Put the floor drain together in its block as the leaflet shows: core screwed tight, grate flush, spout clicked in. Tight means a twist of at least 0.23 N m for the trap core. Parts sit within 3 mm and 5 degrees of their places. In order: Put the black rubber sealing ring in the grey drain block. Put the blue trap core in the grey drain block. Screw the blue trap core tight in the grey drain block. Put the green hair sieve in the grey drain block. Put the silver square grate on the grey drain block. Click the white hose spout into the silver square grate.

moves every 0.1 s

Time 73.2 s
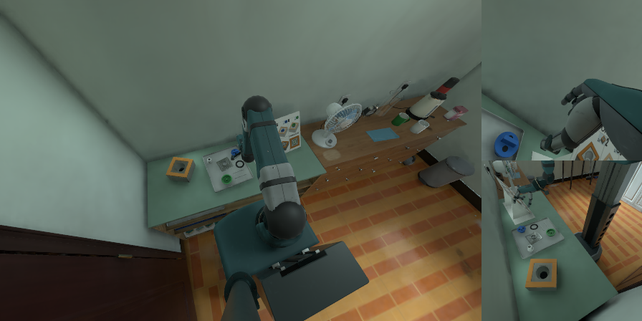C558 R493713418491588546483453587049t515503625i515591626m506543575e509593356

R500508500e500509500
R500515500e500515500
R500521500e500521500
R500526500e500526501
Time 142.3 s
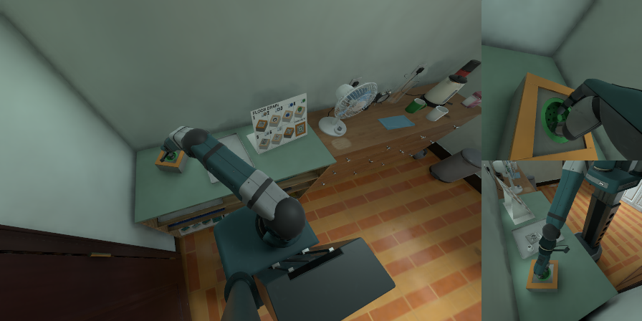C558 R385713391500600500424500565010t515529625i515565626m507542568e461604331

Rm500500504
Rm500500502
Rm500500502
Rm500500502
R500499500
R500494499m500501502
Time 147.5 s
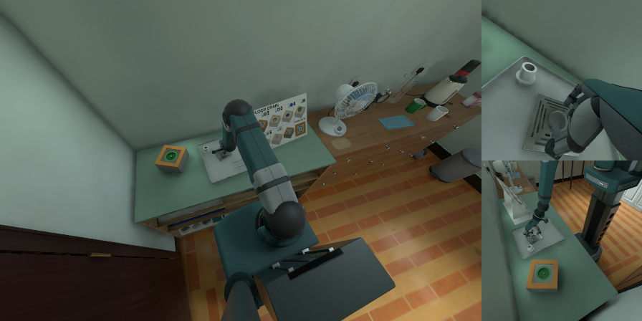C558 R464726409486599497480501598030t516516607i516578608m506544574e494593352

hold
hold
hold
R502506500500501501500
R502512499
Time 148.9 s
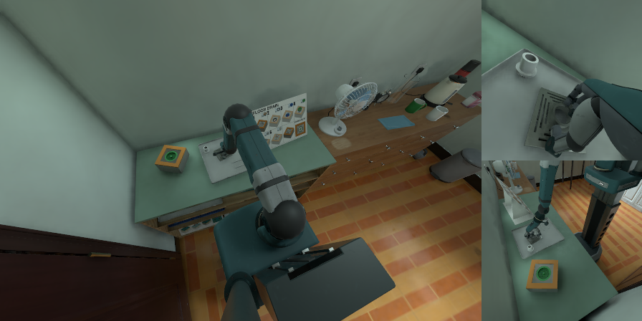C558 R465731409485599497481500598026t517519607i517575608m506544574e494598353

Rt500504500i500500499
hold
Rt500503500
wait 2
Rt500505498i501492498m500500499
Rt501513496i503484495m500500497
R500500500t502520493i504478491
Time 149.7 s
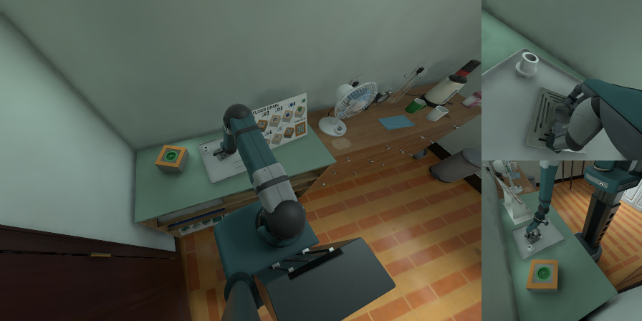C558 R465731409485599497481500598021t517523606i517574607m506544572e494598353

R500498499i503480491m500500497
R500494499t502522492i503478491m500500497
R500489500t501518493i503482492m500500497
R500487501i503483493m500500497
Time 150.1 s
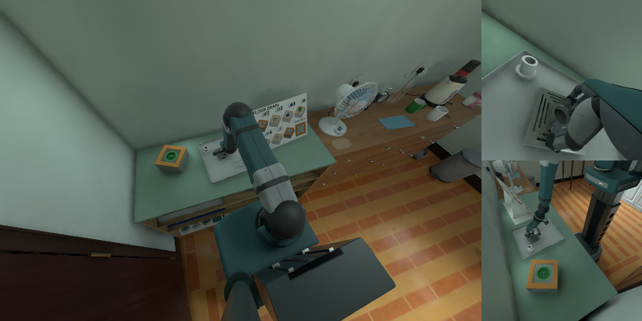C558 R465729409485599497481500598021t518523607i517573608m506544569e494596353

R500487500t501520492i504481491m500500497
R500488499t501522491i503478490m500500497
R500491500m500500497
R500494500m500500497
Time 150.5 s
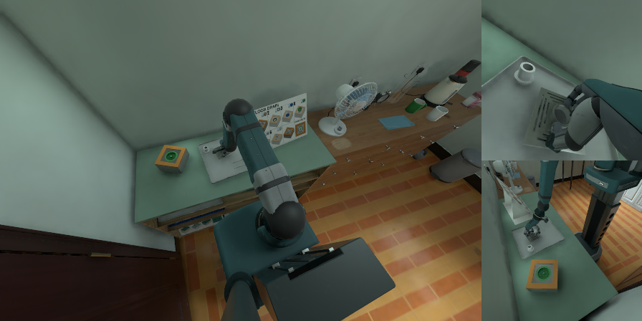C558 R465725409485599497481500598021t518523607i516573608m506544566e494592352

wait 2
Rm500501499
hold
R498497500
R495492499
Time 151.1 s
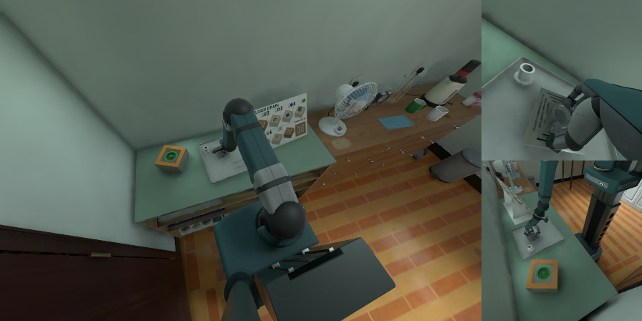C558 R464724409485599497481500598021t518523607i516573608m506545563e494591351

R490485498500498500500
R485480498500497500500
R477476496500496500500
R468474493500494500500
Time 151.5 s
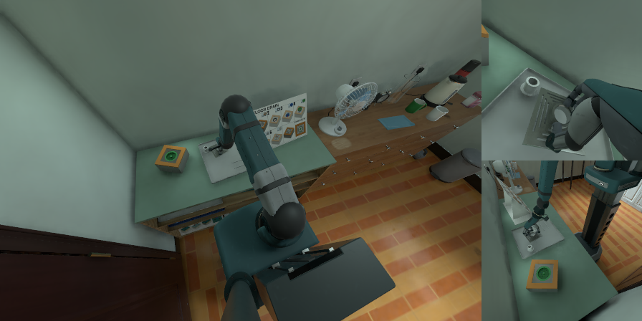C558 R458717408485599496477500597021t518523607i516573608m506545563e492586348

R459473490500492500500
R454476489500492500500
R451480489500491500500
R449483489500491500500
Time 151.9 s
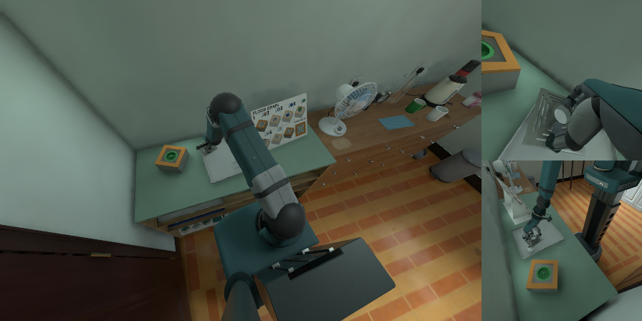C558 R440707404486599495466500594021t518523607i516573608m506545563e485580342

R448487488500491500500
R448490488500491500500
R447492488500492500500
R447494488500492501500
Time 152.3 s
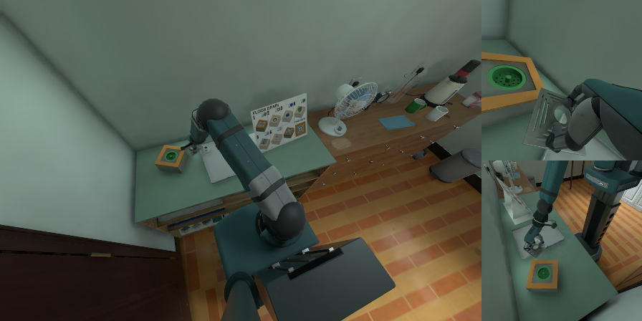C558 R418703399487599492454501589021t518523607i516573608m506545563e476582337

R447495488500492501500
R447496487500492500500
R451497489500493500500
R459500491500494501500
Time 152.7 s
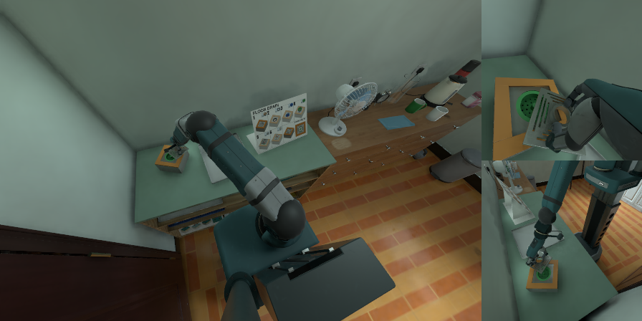C558 R396702394488599491444501583021t518523607i516573608m506545563e468589333

R469504492500496501500
R477508494500497501500
R486510496
R493510498
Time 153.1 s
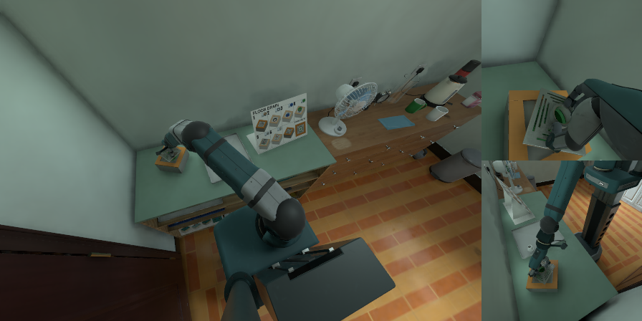C558 R386705392488599490440501580021t518523607i516573608m506545563e463597331

R499507499
hold
hold
hold
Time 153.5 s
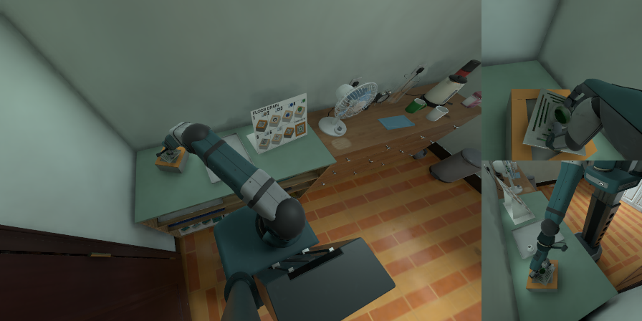C558 R385707391488599490440501580021t518523607i516573608m506545563e463599331

R500501500
R500504500
R501506500
R502506501
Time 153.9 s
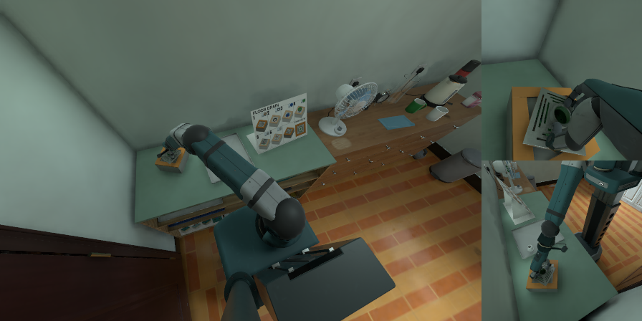C558 R386709391488599490440501580021t518523607i516573608m506545563e463600331

R502506501
R501505501501499500500
R500503500502497499500
R500502499502495497500
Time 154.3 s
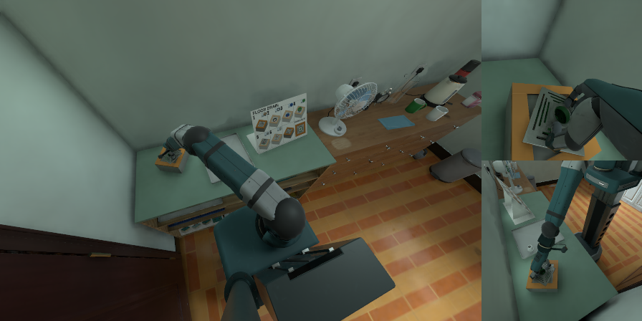C558 R386711392489599492438500579021t518523607i516573608m506545563e462602332

R500502499503492495500t499522491i504478489
R500502499505489494500
R500502499506488494500
R499501499507487494500
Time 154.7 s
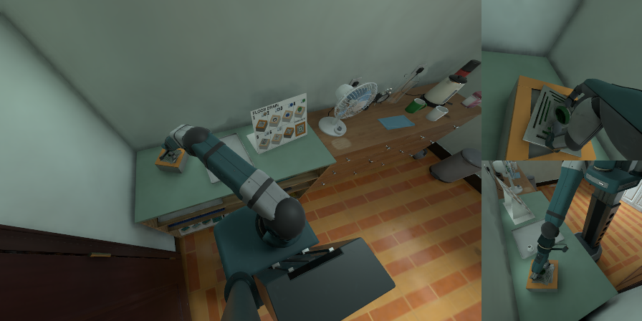C558 R386711392498600498427500568021t518523607i516573608m506545563e462603331

R499501499507487494500
R500501499507487494500
R500501499507487494500
R500500499507488495500
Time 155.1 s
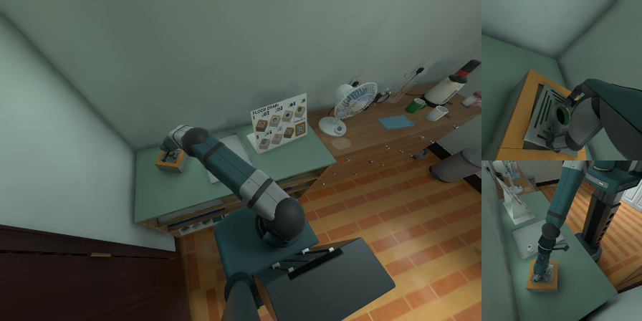C558 R386711392506599509416500554021t518523607i516573608m506545563e461603331

R500501499505491496500
R501501499504494497500
hold
hold
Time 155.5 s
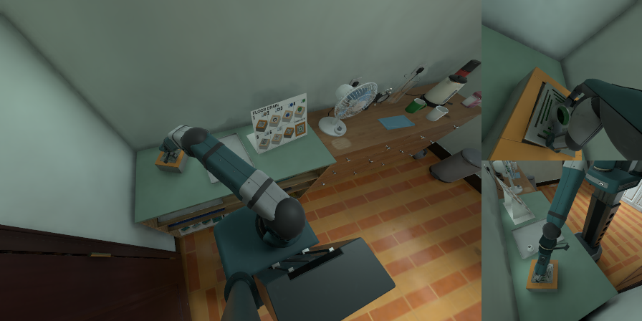C558 R386711392508599514412500548021t517523607i516573607m506545563e461602330

R500501500
hold
Rt499520491i504480490
R500501500501499499500t498517493i503483493
R500501500502497499500t498515494i503485494
R500501500502496498500t498514495i503486495
